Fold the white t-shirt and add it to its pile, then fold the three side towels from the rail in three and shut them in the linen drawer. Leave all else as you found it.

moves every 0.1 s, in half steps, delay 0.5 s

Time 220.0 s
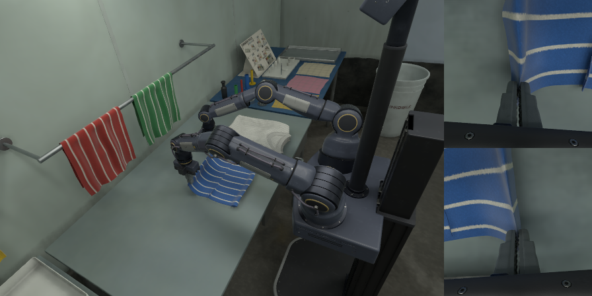C538 R459721530500600500412500548003e530634515 L434722476499600500588501452003e483630425

R551482472501500501500 L548480475
R553486474501500501500 L550486474501500501500
R554494472501500501500 L548494475500500503500
R555498471 L551498475500500503500
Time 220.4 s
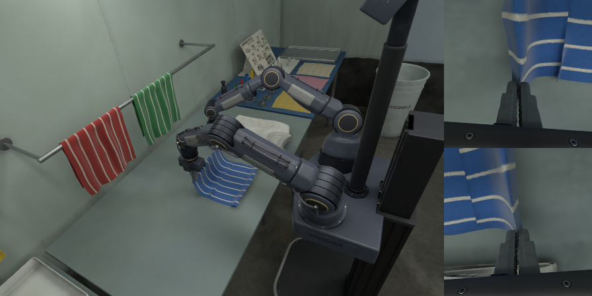C538 R467713526498600500412498548003e537620516 L442714472498600501588503452003e486617420

R557504469500500503500 L551504475501500501500
R553508471 L548508475501500501500
R551514472501500501500 L548514475501500501500
R548518475501500501500 L547520476501500501500
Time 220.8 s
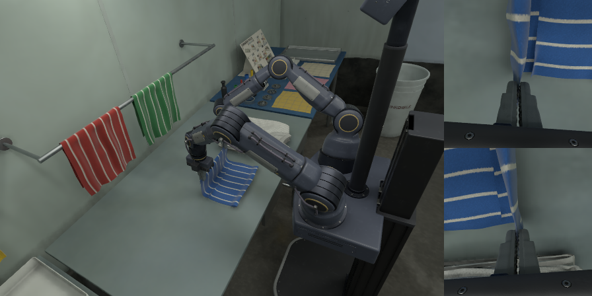C538 R477710520497600502412496548003e544608515 L452711467496600502587504452003e490607415

R544526476501500501500 L544526476503500503500
R543530478501500501500 L543530478
R540536481501500501500 L538534479500500503500
R534538483501500504500 L534536483500500503500
